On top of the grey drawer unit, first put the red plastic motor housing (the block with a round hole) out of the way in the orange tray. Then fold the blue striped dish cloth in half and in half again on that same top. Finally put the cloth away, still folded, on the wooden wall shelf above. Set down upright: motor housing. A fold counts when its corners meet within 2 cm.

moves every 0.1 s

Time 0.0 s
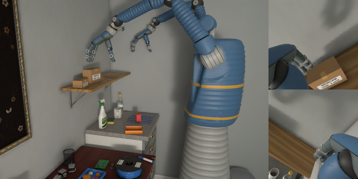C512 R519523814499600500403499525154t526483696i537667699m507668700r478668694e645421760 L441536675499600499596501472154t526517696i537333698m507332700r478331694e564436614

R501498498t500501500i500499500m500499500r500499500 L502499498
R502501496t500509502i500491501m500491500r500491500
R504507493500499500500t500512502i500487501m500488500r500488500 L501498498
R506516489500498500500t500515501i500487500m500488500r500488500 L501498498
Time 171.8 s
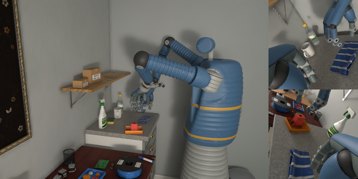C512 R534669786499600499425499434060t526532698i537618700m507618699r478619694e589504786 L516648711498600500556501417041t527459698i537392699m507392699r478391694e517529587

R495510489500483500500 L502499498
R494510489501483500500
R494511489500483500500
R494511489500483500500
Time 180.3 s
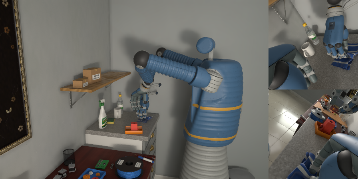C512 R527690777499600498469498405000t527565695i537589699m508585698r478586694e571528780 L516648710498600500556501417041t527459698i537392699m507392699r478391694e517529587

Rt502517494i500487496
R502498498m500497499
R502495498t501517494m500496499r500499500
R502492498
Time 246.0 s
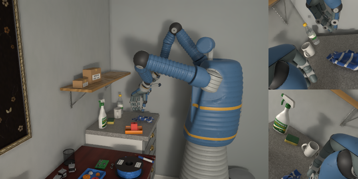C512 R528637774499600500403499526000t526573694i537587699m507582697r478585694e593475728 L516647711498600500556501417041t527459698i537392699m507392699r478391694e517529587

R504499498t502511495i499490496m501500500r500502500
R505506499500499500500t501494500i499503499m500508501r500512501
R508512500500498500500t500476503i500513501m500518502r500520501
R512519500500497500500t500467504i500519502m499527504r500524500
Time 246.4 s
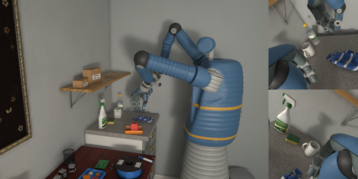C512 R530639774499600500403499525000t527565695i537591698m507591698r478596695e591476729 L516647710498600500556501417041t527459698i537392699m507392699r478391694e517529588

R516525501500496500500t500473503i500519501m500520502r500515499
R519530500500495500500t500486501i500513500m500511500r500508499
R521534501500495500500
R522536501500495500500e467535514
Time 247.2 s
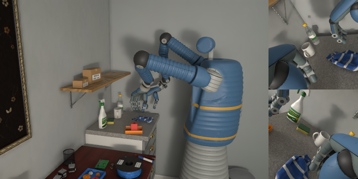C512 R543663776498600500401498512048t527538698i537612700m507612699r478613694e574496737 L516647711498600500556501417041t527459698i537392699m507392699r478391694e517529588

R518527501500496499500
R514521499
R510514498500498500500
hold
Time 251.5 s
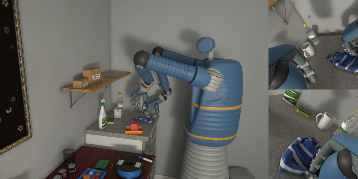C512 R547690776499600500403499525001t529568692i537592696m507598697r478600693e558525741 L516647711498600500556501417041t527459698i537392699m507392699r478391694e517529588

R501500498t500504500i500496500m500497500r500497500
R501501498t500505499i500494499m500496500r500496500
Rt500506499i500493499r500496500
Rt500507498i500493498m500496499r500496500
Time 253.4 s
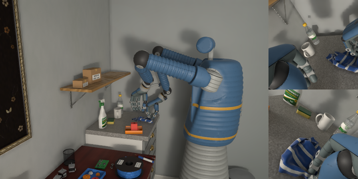C512 R547690776499600500403499525000t528567695i538591699m507586697r478586694e558524741 L516648711498600500556501417041t527459698i537392699m507392699r478391694e517529588

R499484498
R498481499i499485495
R496480500
R495480501
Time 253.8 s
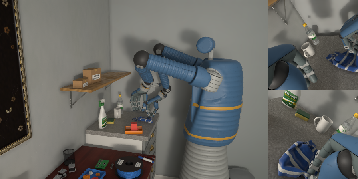C512 R546684776499600500403499525000t528567695i538590700m507586697r478586694e561518740 L516647710498600500556501417041t527459698i537392699m507392699r478391694e517529588

R494481501r500499500
R494483501t501517494
R497488500
Rm500497499
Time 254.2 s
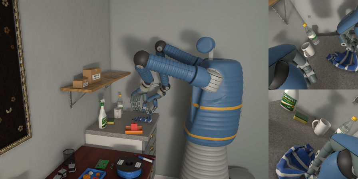C512 R544679777499600500403499525000t528568695i538590700m507586697r478585694e563512739 L516647711498600500556501417041t527459698i537392699m507392699r478391694e517529588

hold
hold
Ri498484495
Rm501497499
Rt502518493i499484494r500499500
Rm501497499
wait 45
R499495499 L501498499501500499500t500508500i500492500m500491500r500492500
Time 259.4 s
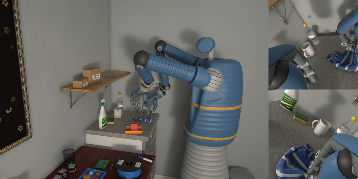C512 R544679777499600500403499525000t527567696i538590700m508585698r478584693e564512739 L516647711498600500556501417041t527459698i537392699m507392699r478391694e517529588

R497490499 L500498500503499498500t500515500i500484500m500484500r500485500
R495483498501500501500 L499498501505499495500r500486500
R494477498 L498498501506498493500t500508500
R493472497e512478490 L497498501508498492500
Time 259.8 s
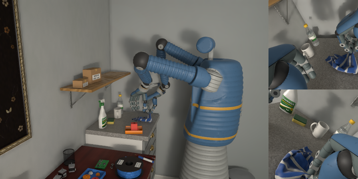C512 R542673777498600501403498525000t527567696i538590700m508585698r478584693e566508738 L516647712504600505557502418071t526474698i537376699m507377700r478376694e516531585

R491468497500500501500 L496497502509497491500
R491467497500500501500 L496497503510497491500
R491466498500500502500 L496498503510496490500
R491465499 L497498503510496490500
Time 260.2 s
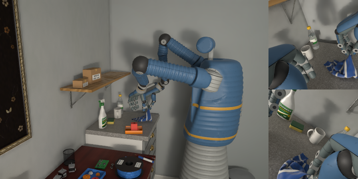C512 R539663776497600501403497525000t527567696i538590700m508585698r478584693e572498735 L515647714515598516560504420072t526474698i537376699m507376700r478375694e515536578

R491464499500500502500 L496498503510496490500
R490464499 L497498503511497490500
R490465500 L497498503511497490500
R490465500501500502500e521477495 L498499503511497490500
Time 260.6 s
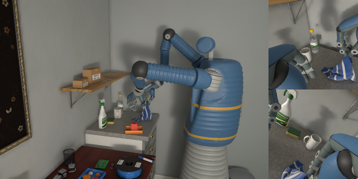C512 R535651777496600501403495525000t527567696i538590700m508585698r478584693e580487733 L515646716526593528564505423072t526474698i537376699m507376700r478375694e514543572

R489465501e521478495 L496498503510496490500
R490465500501500503500e521480494 L497499504510496490500
R491465501501500503500m500496498e522480498 L497498503510496490500
R493466500501500504500e521482499 L498499504510496490500
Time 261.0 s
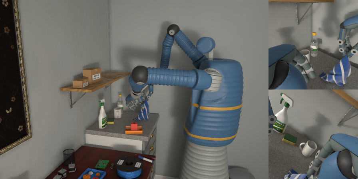C512 R531641777493600503404493525000t527567696i538590700m508585698r478584693e588479730 L514646718534586538567506426072t526474698i537376699m507376700r478375694e514550567

R494466501501500505500e520483498 L498499504510496490500
R493467500501500505500e519485498 L498500503510497490500
R493467500501500505500e519486497 L498500503510497490500
R492466500501500505500e520486498 L498500503510497490500
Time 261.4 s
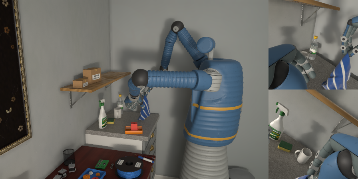C512 R528629777487599504404486525000t527567696i538590700m507585698r478584693e596473728 L513646721544575550570506429072t526474698i537376699m507376700r478375694e514555565

R493466500501500504500e520486498 L500500504510496490500
R493465500501500504500e521486498 L500500504510496491500
R493464500501500505500e521487499 L500500504509496490500e498480524
R492463500501500505500e521487499 L498499504510496491500e497474529
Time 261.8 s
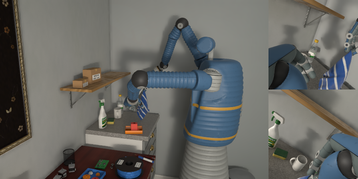C512 R525619778483598506405482525000t527567696i538590700m507585698r478584693e605467725 L513645722549564558573506432072t526474698i537376699m507376700r478375694e514556565

R493464500501500505500e521488500 L498499504509496490500e497480528
R493465501501499505500e520490501 L498500504509496490500
R493466500501499505500 L500500505508497490500
R494466501501500505500 L500501505509497490500
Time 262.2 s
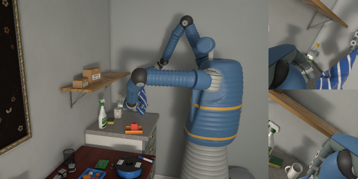C512 R522606778476597507406475524000t527567696i538590700m507585698r478584693e614462724 L512645725554549568577504436072t526474698i537376699m507376700r478375694e513553571

R495466501501500505500 L500499505509497491500
R496468501501500504500 L499500505509497491500
R496471501501500504500 L499500504508497492500
R497477500501500503500 L500500503506497493500
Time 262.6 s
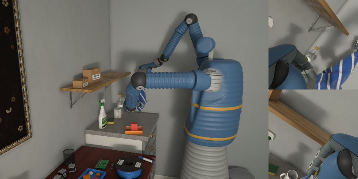C512 R520595779472596508408471525000t527567696i538590700m507585698r478584693e623458723 L511644727557536574579502438072t526474698i537376699m507376700r478375694e512559573

R498483500500500503500 L500500501504498495500
R499490499
L501499499501499499500
hold
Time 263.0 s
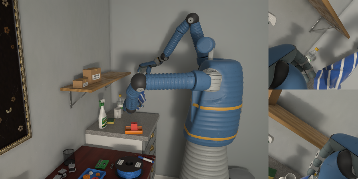C512 R519592779470595508408469524000t527567696i538590700m507585698r478584693e626457723 L511644728557532576580501439072t526474698i537376699m507376700r478375694e512562573

L502498500
hold
hold
hold
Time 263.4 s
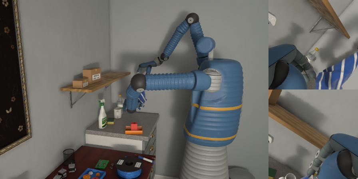C512 R519592779470595508408469524000t527567696i538590700m507585698r478584693e626457723 L511644728557532576580501440072t526474698i537376699m507376700r478375694e512562573

R502498500
L502499500
hold
hold
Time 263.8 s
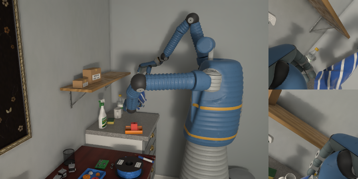C512 R519592779470595508408469524000t527567696i538590700m507585698r478584693e626457723 L511644728557532576580501440072t526474698i537376699m507376700r478375694e512563573

hold
hold
hold
hold
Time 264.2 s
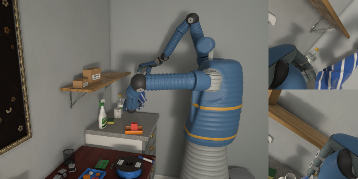C512 R519592779470595508408469524000t527567696i538590700m507585698r478584693e626457724 L511644728557532576580501440072t526474698i537376699m507376700r478375694e512563573

hold
hold
hold
hold
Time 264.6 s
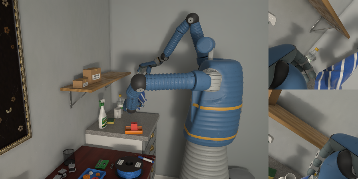C512 R519592779470595508408469524000t527567696i538590700m507585698r478584693e626457723 L511644728557532576580501440072t526474698i537376699m507376700r478375694e512563573

hold
hold
hold
hold
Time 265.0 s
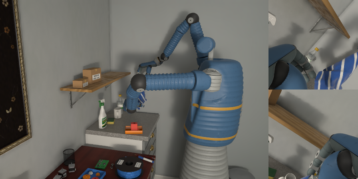C512 R519592779470595508408469524000t527567696i538590700m507585698r478584693e626457723 L511644728557532576580501440072t526474698i537376699m507376700r478375694e512563573

hold
hold
hold
hold
hold
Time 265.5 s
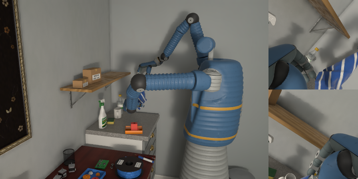C512 R519592779470595508408469524000t527567696i538590700m507585698r478584693e626457723 L511644728557532576580501440072t526474698i537376699m507376700r478375694e512563573

hold
hold
hold
hold
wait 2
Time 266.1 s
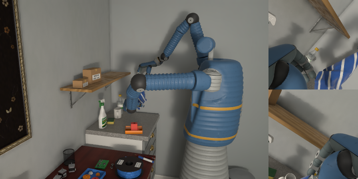C512 R519592779470595508408469524000t527567696i538590700m507585698r478584693e626457723 L511644728557532576580501440072t526474698i537376699m507376700r478375694e512563573

hold
hold
hold
hold
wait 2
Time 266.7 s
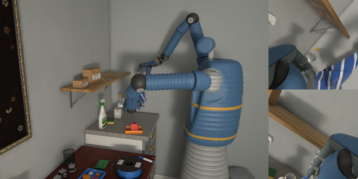C512 R519592779470595508408469524000t527567696i538590700m507585698r478584693e626457723 L511644728557532576580501440072t526474698i537376699m507376700r478375694e512563573

hold
hold
hold
hold
hold
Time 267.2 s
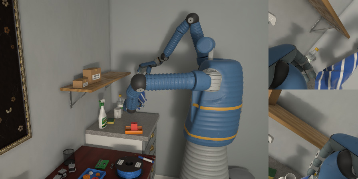C512 R519592779470595508408469524000t527567696i538590700m507585698r478584693e626457723 L511644728557532576580501440072t526474698i537376699m507376700r478375694e512563573

hold
hold
hold
hold
hold
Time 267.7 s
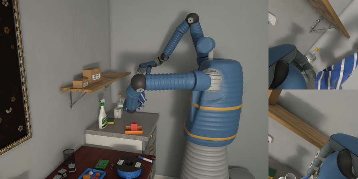C512 R519592779470595508408469524000t527567696i538590700m507585698r478584693e626457723 L511644728557532576580501440072t526474698i537376699m507376700r478375694e512563573

hold
hold
hold
hold
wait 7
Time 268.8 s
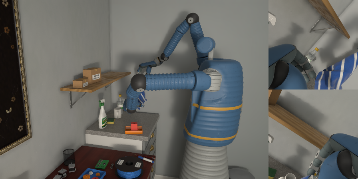C512 R519592779470595508408469524000t527567696i538590700m507585698r478584693e626457723 L511644728557532576580501440072t526474698i537376699m507376700r478375694e512563573

hold
hold
hold
hold
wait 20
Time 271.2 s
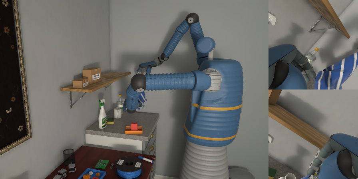C512 R519592779470595508408469524000t527567696i538590700m507585698r478584693e626457723 L511644728557532576580501440072t526474698i537376699m507376700r478375694e512563573

hold
hold
hold
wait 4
R501498499501498500500
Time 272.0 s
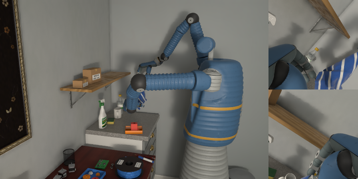C512 R519592779470595508408469524000t527567696i538590700m507585698r478584693e626457723 L511644728557532576580501440072t526474698i537376699m507376700r478375694e512563573

R501496499501495499500
R500495500501492499500
R499493500500489499500
R499493500500486499500e518499560
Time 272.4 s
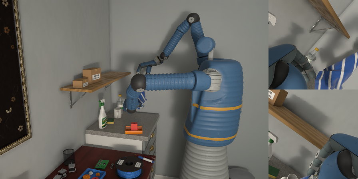C512 R519591779471595507406470515000t527567695i538590700m507585698r478584693e629456731 L511644728557532576580501440072t526474698i537376699m507376700r478375694e512563573

R498491499499484499500e525502573
R498490499499483498500e529507581
R498489499500483498500e528512579
R498489500500483499500e520514564
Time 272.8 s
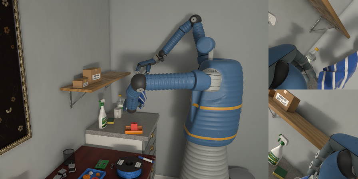C512 R518589779473596501404473496000t527567695i538590700m507585698r478584693e640457754 L511644728557532576580501440072t526474698i537376699m507376700r478375694e512563573

R498489500500484500500e507513543
R498489499500484500500e492509521
R498490498500484499500e480506506
R498491498500483498500e473505498
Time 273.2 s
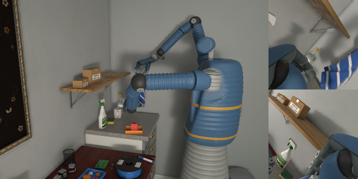C512 R516586779474596497406474479000t527568695i538590700m507585698r478584693e643459764 L511644728557532576580501440072t526474698i537376699m507376700r478375694e512563573

R499492498500483498500e469506497
R498491499500483498500e469507499
R498491499500483498500e470508501
R498490498500483498500e470510503
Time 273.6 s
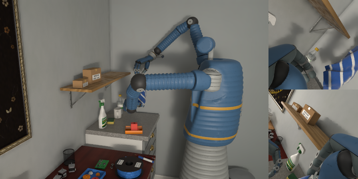C512 R516583778478597491413476458000t527568695i538590700m507585698r478584693e636461763 L511644728557532576580501440072t526474698i537376699m507376700r478375694e512563573

R498491497501483497500e470511505
R497491498501484498500e472511506
R497492498501485498500e473512508
R498493499500488499500
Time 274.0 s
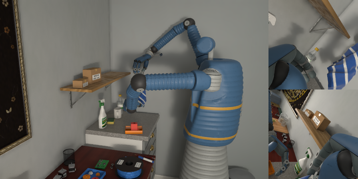C512 R515581778482598488422479441000t527568695i538590700m507585698r478584693e629463764 L511644728557532576580501440072t526474698i537376699m507376700r478375694e512563573

R500495498500491499500
hold
R501497498
R501497498500500500500
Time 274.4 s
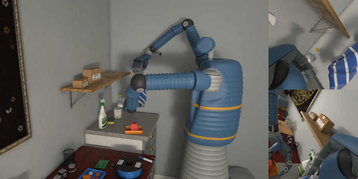C512 R515580778484598487426479437000t527568695i538590700m507585698r478584693e627464765 L511644728557532576580501440072t526474698i537376699m507376700r478375694e512563572

hold
hold
hold
hold
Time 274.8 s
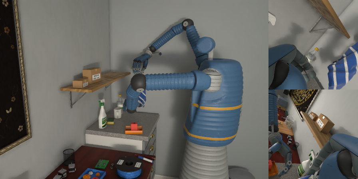C512 R515580778484598487425479437000t527568695i538590700m507585698r478584693e627464765 L511644728557532576580501440072t526474698i537376699m507376700r478375694e512563573

hold
R501498497
hold
hold
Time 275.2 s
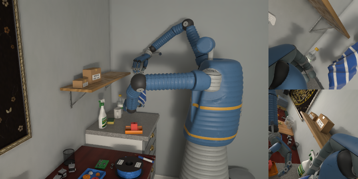C512 R515580777484598487425479437000t527568695i538590700m507585698r478584693e627464765 L511644728557532576580501440072t526474698i537376699m507376700r478375694e512563573

hold
hold
hold
hold
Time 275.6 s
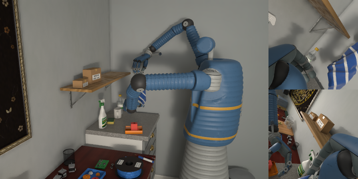C512 R514580777484598487425479437000t527568695i538590700m507585698r478584693e627464765 L511644728557532576580501440072t526474698i537376699m507376700r478375694e512563573

hold
hold
hold
hold
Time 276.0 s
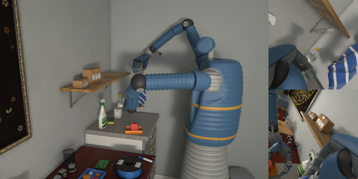C512 R515580777484598487425479437000t527568695i538590700m507585698r478584693e627464765 L511644728557532576580501440072t526474698i537376699m507376700r478375694e512563573

hold
hold
hold
hold
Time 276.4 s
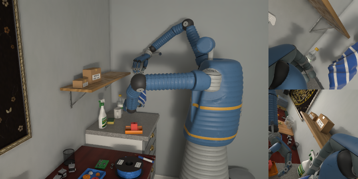C512 R515580777484598487425479437000t527568695i538590700m507585698r478584693e627464765 L511644728557532576580501440072t526474698i537376699m507376700r478375694e512563573

hold
hold
hold
hold
hold
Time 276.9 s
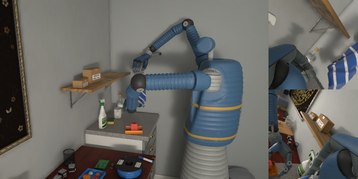C512 R515580777484598487425479437000t527568695i538590700m507585698r478584693e627464765 L511644728557532576580501440072t526474698i537376699m507376700r478375694e512563573

hold
hold
hold
hold
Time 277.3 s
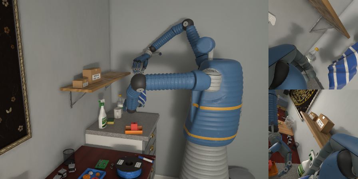C512 R515580777484598487425479437000t527568695i538590700m507585698r478584693e627464765 L511644728557532576580501440072t526474698i537376699m507376700r478375694e512563573

hold
hold
hold
hold
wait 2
